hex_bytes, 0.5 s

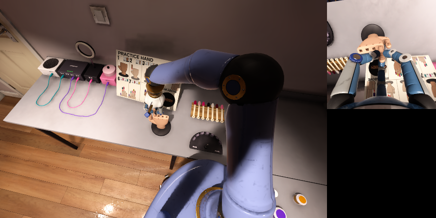R -45 635 370, -7 100 1, -67 -5 74, 9, tips 0 -12 146, 11 6 146, -11 6 146. Base. Head 33 59. Camera 825, 0 86 51, 100 0 0

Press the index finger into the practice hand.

8007F47E8800800800EBF7E672B86F9398B98DA70A87B896800800800800800
